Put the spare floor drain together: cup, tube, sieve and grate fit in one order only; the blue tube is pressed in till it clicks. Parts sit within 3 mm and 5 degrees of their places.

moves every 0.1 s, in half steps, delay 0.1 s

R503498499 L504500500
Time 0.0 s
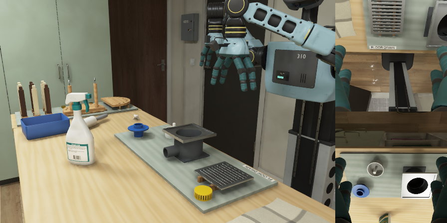C515 R551528555499600500550500414112t519434631i519566631m481566631r481434631e577471626 L549533458500600500447500585112t519566631i519434631m481434631r481566631e618507444

B504498500
B514493499
L498500499 B526488498
B536483497
B541480497
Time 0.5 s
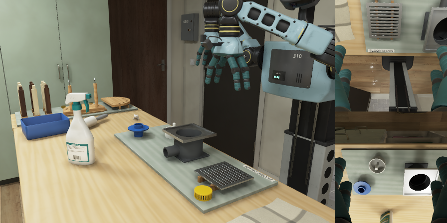C515 R547527555499600500550501413112t519434631i519566631m481566631r481434631e571471625 L545533458499600500447500585112t519566631i519434631m481434631r481566631e611507444

B541480497
R503500503 B535484498
B524489498
B511494499
hold
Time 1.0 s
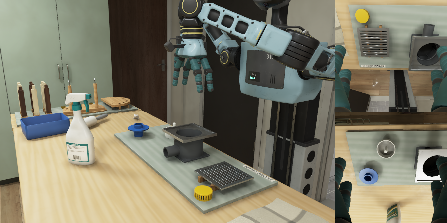C515 R521528554500600500549500413112t519434631i519566631m481566631r481434631e551471625 L518534456500600500448500586112t519566631i519434631m481434631r481566631e589507441

hold
hold
hold
hold
hold
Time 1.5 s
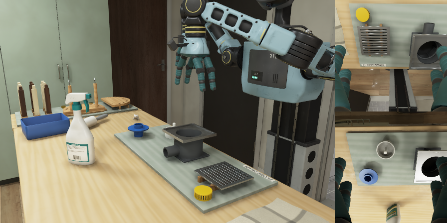C515 R523528554500600500549500413112t519434631i519566631m481566631r481434631e550471625 L520533457500600500448500586112t519566631i519434631m481434631r481566631e588507442

hold
hold
L506498500
R496500505
R483502515497500503500e502506510
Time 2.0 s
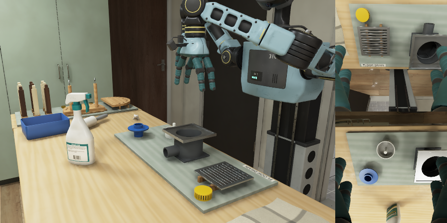C515 R523527554499600500549500413112t519434631i519566631m481566631r481434631e550471625 L520533457500600500448500586112t519566631i519434631m481434631r481566631e588507442

R471504529492498503500e509516525
R460508544487498505500e514524538
R452514558484494506500e516536550
R446524568484492508500e517546557
R441536573481486509500e518560562
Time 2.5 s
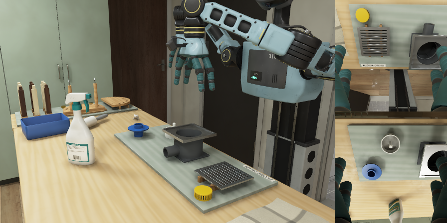C515 R515530562497600492551494414112t519434631i519566631m481566631r481434631e552476631 L520533457500600500448500586112t519566631i519434631m481434631r481566631e588507442

R441552573479480509500e513572562
R449570565479474509500e508584560
R458586550479466509500e497596553
R470600526480456511500e489600543
R482608501482448512500e477602529
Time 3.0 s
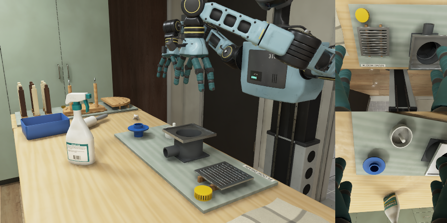C515 R504541574495597476563485424112t519434631i519566631m481566631r481434631e555492645 L520533457500600500448500586112t519566631i519434631m481434631r481566631e588507442

R492612477484440513500e465602516
R504610454488434514500e454600502
R513602438490430518500e449586492
R521592429492428518500e446572484
R525580428494430519500e446556478
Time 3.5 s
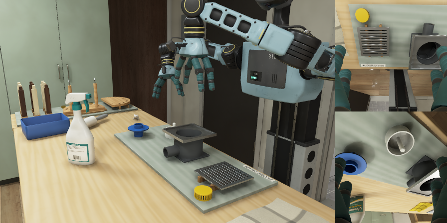C515 R501566569501593463592484465112t519434631i519566631m481566631r481434631e548513648 L520533457500600500448500586112t519566631i519434631m481434631r481566631e588507442

R527568431496436520500e451544473
R527556440499442519500
R524544452499452517500
R521532465499462513500
R516520476501476509500e480512485
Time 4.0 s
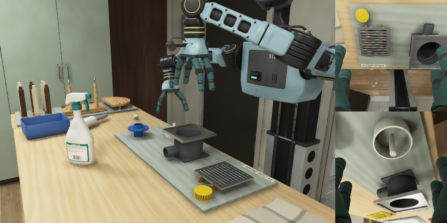C515 R505580556506592462600496508112t519434631i519566631m481566631r481434631e538522643 L520533457500600500448500586112t519566631i519434631m481434631r481566631e588507442

R510510487500486506500e488504493
Re493500495
hold
hold
hold
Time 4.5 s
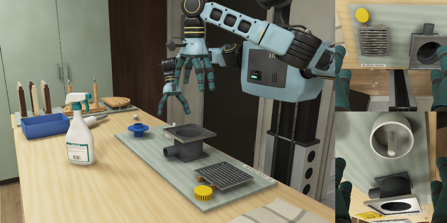C515 R506582554507593463599500517112t519434631i519566631m481566631r481434631e536523641 L520533457500600500448500586112t519566631i519434631m481434631r481566631e588506442

hold
hold
R504498500
R506498500
hold
R504498500
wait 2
R504516491t500508500i500492500m500492500r500508500
R507534483t500512500i500488500m500488500r500512500
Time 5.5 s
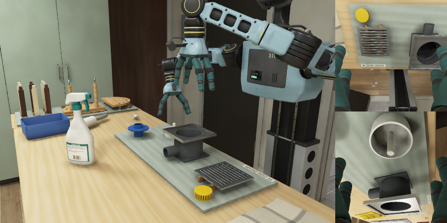C515 R506582554506593463599500517112t519434631i519566631m481566631r481434631e536523641 L520533457500600500448500586112t519566631i519434631m481434631r481566631e588506442

R508544480t500511500i500489500m500489500r500511500
R508544480t500511499i500489499m500489499r500511499
R508540482t500511500i500489500m500489500r500511500
R506534485t500511500i500489500m500489500r500511500
R506522492t500512500i500488500m500488500r500512500
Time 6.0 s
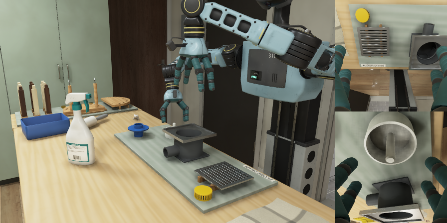C515 R507589551507593463599500517085t519450631i519551631m481551631r481449631e533526639 L520533457500600500448500586112t519566631i519434631m481434631r481566631e588506442

Rt500512500i500489500m500489500r500511500
Rt500512500i500489500m500489500r500511500
R503498499t500512500i500488500m500488500r500512500
Rt500505500i500488500m500488500r500512500
Rt500505500i500495500m500495500r500505500
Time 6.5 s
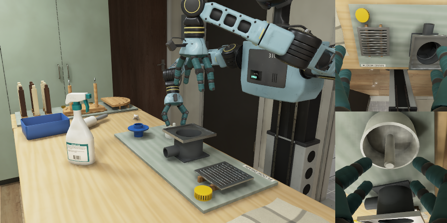C515 R508593549507593463599500517047t519470631i519534631m481533631r481467631e533528638 L520533457500600500448500586112t519566631i519434631m481434631r481566631e588506442

Rt500504500i500494500m500494500r500506500
Rt500509498i500488497m500488497r500512497
Rt500505500i500494500m500494500r500506500
R502500501t500505500i500495500m500495500r500505500
R500500500t500503501i500497501m500497501r500503501
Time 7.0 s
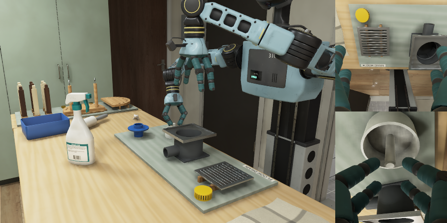C515 R507593549507593463599500517025t519479630i519520630m481520630r481480630e533528638 L520533457500600500448500586112t519566631i519434631m481434631r481566631e588506442

Rt500504500i500496500m500496500r500504500
Rt500505500i500495500m500495500r500505500
Rt500505500i500495500m500495500r500505500
Rt500505500i500495500m500495500r500505500
Rt500504500i500495500m500495500r500505500
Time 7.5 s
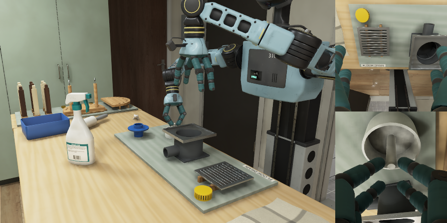C515 R507593549507593463599500517014t519486631i519515631m481515631r481485631e533528638 L520533457500600500448500586112t519566631i519434631m481434631r481566631e588506442

Rt500504499i500494498m500494498r500506498
Rt500509496i500486494m500487494r500513494
Rt500514493i500478489m500481490r500519490
Rt500514493i500478489
Rt500515493i500477488m500485492r500515492
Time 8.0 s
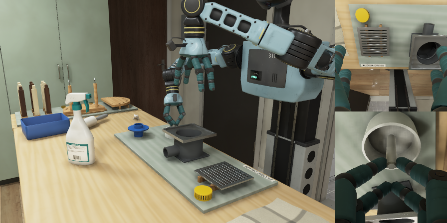C515 R507593549507593463599500517008t519488631i519513631m481506628r481494628e533528638 L520533457500600500448500586112t519566631i519434631m481434631r481566631e588506442

hold
Rt500514494
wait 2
R503480497
R504460491
R507436477
R514422462
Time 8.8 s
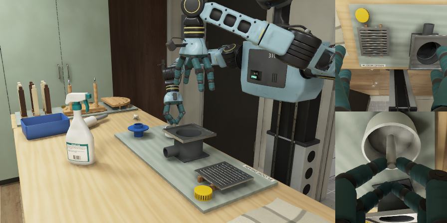C515 R507590549506592463599500517008t519489630i519513631m481505628r481495628e533527638 L520533457500600500448500586112t519566631i519434631m481434631r481566631e588506442

R514412452
R515408443
R518414432
R523424419
R528444408
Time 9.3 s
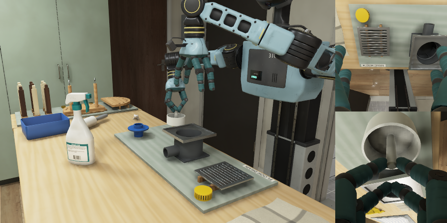C515 R509573539506593463599500517008t519489630i519513631m481505628r481495628e526528631 L520533457500600500448500586112t519566631i519434631m481434631r481566631e588506442

R529466399e445514403
R530482396e451512399
R532492396e459510401
R532496396
R531498398
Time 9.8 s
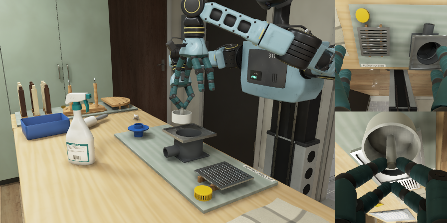C515 R515566518507593463599500517008t519489630i519513631m481505628r481495628e515531611 L520533457500600500448500586112t519566631i519434631m481434631r481566631e588506442

R529500408
R526506422
R518514447
R510522470
R505536487
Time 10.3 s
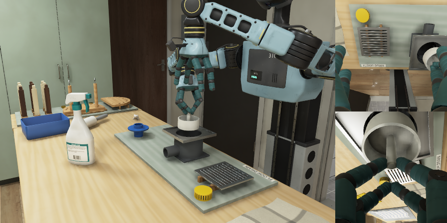C515 R520566501507593463599500517008t519489630i519513631m481505628r481495628e512533592 L520533456500600500448500586112t519566631i519434631m481434631r481566631e589506442

R502546496
R501550498
R502546501
R502530501
hold
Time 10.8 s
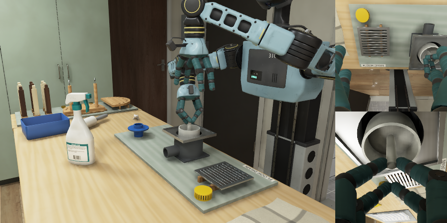C515 R521575498507593463599500517008t519489630i519513631m481505628r481495628e512537592 L520533457500600500448500586112t519566631i519434631m481434631r481566631e589506442

R502504501
hold
hold
hold
R501502503501500498500
R500508504500500496500
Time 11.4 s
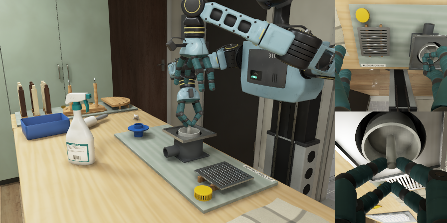C515 R520578498506593463599500517008t519489630i519513631m481505628r481495628e513538592 L520533456500600500448500586112t519566631i519434631m481434631r481566631e589506442

R500514506
R500516504
R501512503
hold
hold
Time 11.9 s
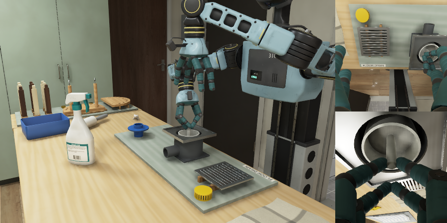C515 R520580499508592463599498517008t519489630i519513631m481505628r481495628e513539593 L520533457500600500448500586112t519566631i519434631m481434631r481566631e589506442

hold
R504516502
R503534503
R503544503
R503544503
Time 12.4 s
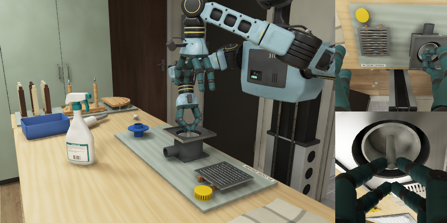C515 R520583499508592463599498517008t519489630i519513631m481505628r481495628e513540593 L520533456500600500448500586112t519566631i519434631m481434631r481566631e589506442

R501536503
R502530501
R502518501
hold
hold
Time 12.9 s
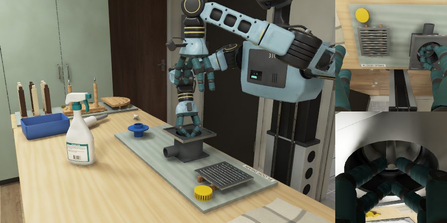C515 R520591499508592463599498517008t519489630i519513631m481505628r481495628e514543594 L520533456500600500448500586112t519566631i519434631m481434631r481566631e589506442

hold
R502496501t500510496i500482492m500489495r500511495
Rt500503499i500494498m500496499r500504499
R500494500t500499500i500501500m500501500r500499500
Rt500497500i500503500m500503500r500497500
R502498501t500495500i500505500m500505500r500495500
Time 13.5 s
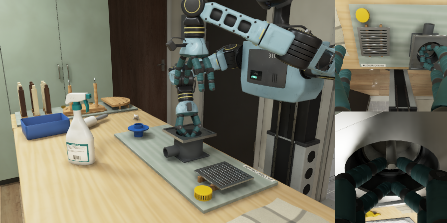C515 R520591499508592463599498517010t519488631i519514631m481507629r481494629e514543594 L520533456500600500448500586112t519566631i519434631m481434631r481566631e589506442

R502494501
R501472503i500502500m500505501r500495501
R498446504m500506501r500494501
R493424512502502501500t500499500m500506502r500494502
R484420524506506500500
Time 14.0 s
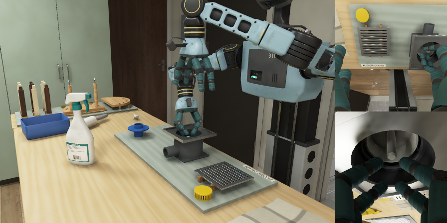C515 R519585499508592463599498517019t519483631i519518631m481514630r481486630e514541594 L520533456500600500448500586112t519566631i519434631m481434631r481566631e589506442

R462444545511510500500m500503501r500497501
R440478566513514499500
R426500580515518500500m500502500r500498500
R421510586517518501500
R419512585517518501500
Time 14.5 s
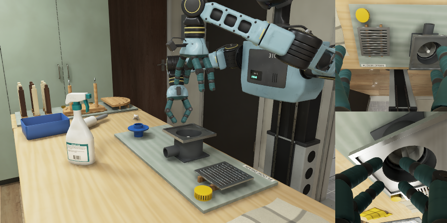C515 R509577511505595469600497507020t519482631i519518631m481518631r481482631e513536600 L520533456500600500448500586112t519566631i519434631m481434631r481566631e589506442

R420512584520518500500
R418512583520518500500
R418510583519520501500
R420510584519520501500e504484521
R424508583517518501500e503482519
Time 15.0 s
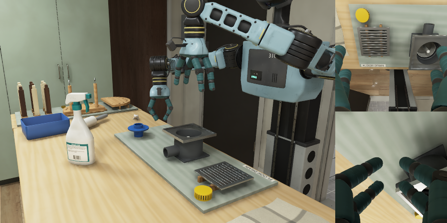C515 R492580527503598480600496495020t519482631i519518631m481519631r481481631e515534608 L520533457500600500448500586112t519566631i519434631m481434631r481566631e589506442

R425508586517518501500
R426512590519518501500
R425512586518518503500
R430512579516518502500
R441510564514516502500
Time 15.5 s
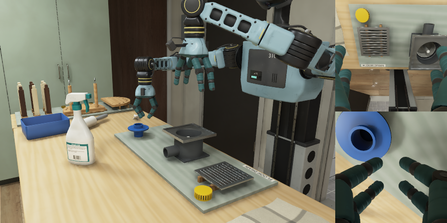C515 R476582546501600492598498481020t519482631i519518631m481519631r481481631e516531613 L520533457500600500448500586112t519566631i519434631m481434631r481566631e589506442

R456508549513512501500
R475504529
R488502512
hold
R502498501
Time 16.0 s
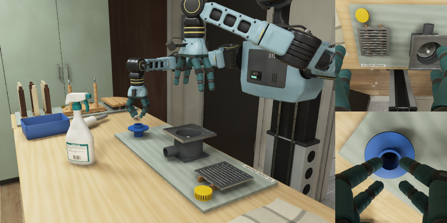C515 R466584555500600500596500474020t519482631i519518631m481519631r481481631e516530612 L520533457500600500448500586112t519566631i519434631m481434631r481566631e589506442

hold
hold
R503516499t500488500i500512500m500512500r500488500
R500534500t500487500i500513500
R500548500
R502552501m500505500r500495500
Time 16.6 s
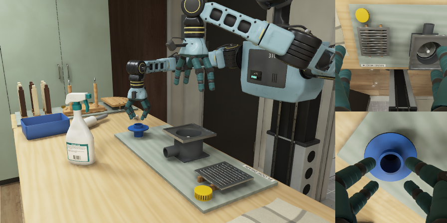C515 R466587556500600500596500474040t519471631i519528632m481528631r481472631e516531612 L520533457500600500448500586112t519566631i519434631m481434631r481566631e589506442

R503548499
R503542499
R503526499
hold
hold
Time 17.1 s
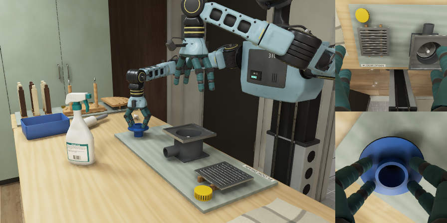C515 R465596556500600500596500474046t519469631i519531631m481531631r481469631e516534611 L520533457500600500448500586112t519566631i519434631m481434631r481566631e589506442

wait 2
Rt500512500i500488500m500488500r500512500
hold
Rt500503500i500498499m500498500r500502500
Rt500506498i500489497m500490497r500510497
Rt500513495i500478492m500479492r500521492
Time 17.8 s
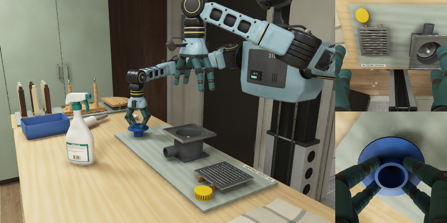C515 R466596556500600500596500474028t519478631i519523631m481522631r481478631e516535611 L520533457500600500448500586112t519566631i519434631m481434631r481566631e589506442

Rt500521491i500468485m500468485r500532485
Rt500519492m500471486
hold
Ri500472486
Rt499517493
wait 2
R509476495 Lt500488500i500512500m500512500r500488500
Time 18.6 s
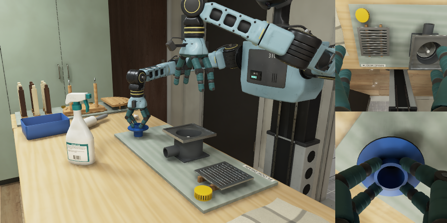C515 R465597556500600500596500474021t519482629i519518630m481518630r481481630e516535611 L520533457500600500448500586112t519566631i519434631m481434631r481566631e589506442

R515452489
R524428478 Lt500489500i500511500m500511500r500489500
R536414465 Lt500489499i500511499m500510499r500489499
R544404456 Lt500489500i500511500m500511500r500489500
R553402451 Lt500489500i500511500m500511500r500489500
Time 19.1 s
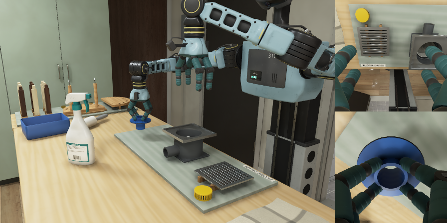C515 R470585552499600500596501473021t519482629i519518630m481518630r481481630e516532612 L520533457500600500448500586083t519549631i519450631m481449631r481551631e589506442

R565412443 Lt500489500i500512500m500512500r500488500
R573428435 Lt500495500i500510500m500510500r500490500
R580448427 Lt500495500i500504500m500504500r500496500
R585466421 Lt500499500
R587480417 Lt500491499i500511499m500511499r500489499
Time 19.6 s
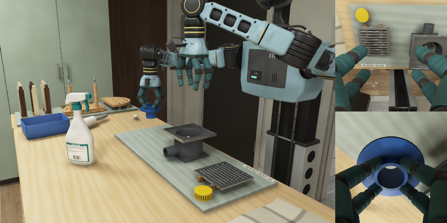C515 R482570540499600500596501473020t519482629i519518630m481518630r481481630e514528607 L520533457500600500448500586059t519538631i519462631m481462631r481538631e589506442

R585490414 Lt500499500i500502500m500502500r500498500
R588496413e488498434 Lt500492499i500513498m500512498r500487498
R590498414 Lt500503500i500497500m500497500r500503500
R592500415
R591502417
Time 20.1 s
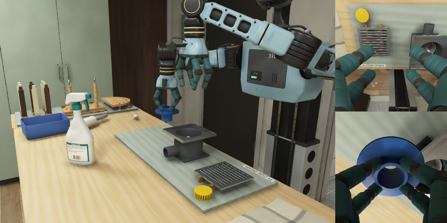C515 R500568522499600500596501473020t519482629i519518630m481518630r481481630e511528595 L520533457500600500448500586044t519531631i519471630m481470630r481529630e589507442

R589504416
R585508421 Lm500499500
R566530434
R547552455
R525562476
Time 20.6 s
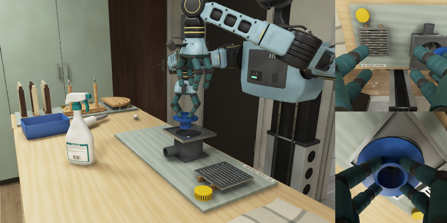C515 R518571504499600501596501474020t519482629i519518630m481518630r481481630e511529578 L520533456500600500448500586055t519536631i519465631m481465631r481535631e589507442

R513558490
R504540500
hold
hold
hold
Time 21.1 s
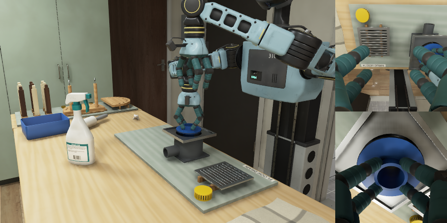C515 R520580502500600500596500474020t519482629i519518630m481518630r481481630e513534576 L520533456500600500448500586055t519536631i519465631m481465631r481535631e589507442

hold
hold
hold
hold
Rt499516494i501472486m501473486r501529486 L506498502
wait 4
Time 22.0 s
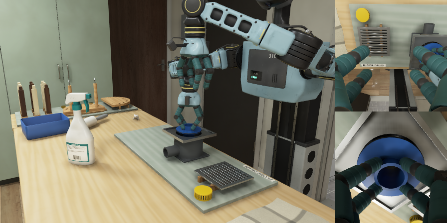C515 R520580502500600500596500474020t519482629i519518630m481518630r481482630e513534576 L520533456500600500448500586055t519536631i519465631m481465631r481535631e589507441

R501500503
R501502503497500501500
R502504505496500500500
R503508503
R503510503i501472485m501472486r501528485
R503512503i501472485m501472486r501528485
R503512503i501472486m501472487r501528486
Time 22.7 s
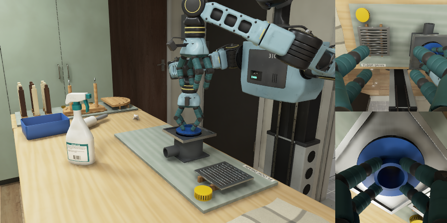C515 R520581502500600498596500474020t519482629i519518630m481518630r481482630e512535578 L520533457500600500448500586055t519536631i519465631m481465631r481535631e589507441

R501512503i501472486m501473486r501528486
R501512503i501472486m501473486r501529485
R500512500i501472486m501473486r501529486
R502512501i501472486m501473486r501529486
R502510501i501472486m501473486r501529486
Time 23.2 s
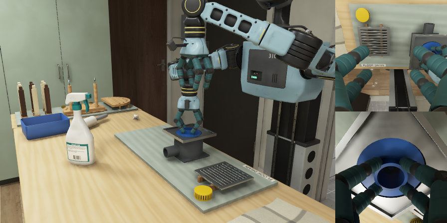C515 R520585503500600498596500474020t519482629i519518630m481518630r481482630e513536578 L520533457500600500448500586055t519536631i519465631m481465631r481535631e589507442

R502510501i501472486m501473486r501529485
R502510501i501472486m501473486r501529485
R502510501i501472486m502473486r501529486
R502512501t499516495i502472486m502473486r502529486
R502512501i502472486m502473486r502529486
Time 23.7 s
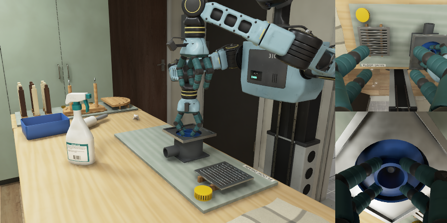C515 R520587503500600498596500474020t519482629i519518630m481518630r481482630e513537578 L520533457500600500448500586055t519536631i519465631m481465631r481535631e589507442

R503512503i502472486m502473486r502529485
R503512503i502472486m502473486r502529485
R503512503i502472486m502473486r502529485
R501512503i502472486m502473486r502529485
R502512501i502472486m502473486r502529485
